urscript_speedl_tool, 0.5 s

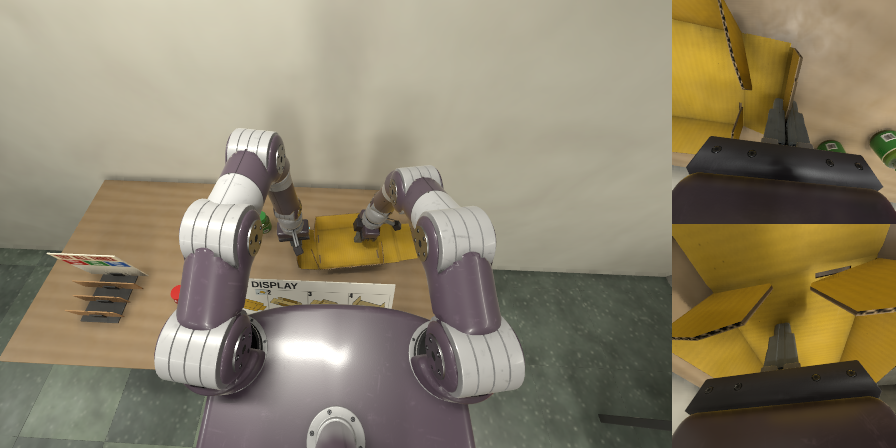R 81 897 466, -26 97 -2, 9 0 -100, 0. L -131 858 425, 0 100 0, -100 0 -10, 7. Base. Camera 915, 0 86 51, 100 0 0

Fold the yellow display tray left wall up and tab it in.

speedl(in_tool([-0.001, 0.000, 0.000, 0.00, 0.00, 0.00]), a=5) # right
rq_move(255) # right
speedl(in_tool([0.000, -0.044, -0.055, -0.08, 0.00, 0.00]), a=5) # left
rq_move(236) # left
set_base([0.000, 0.000, 0.000])
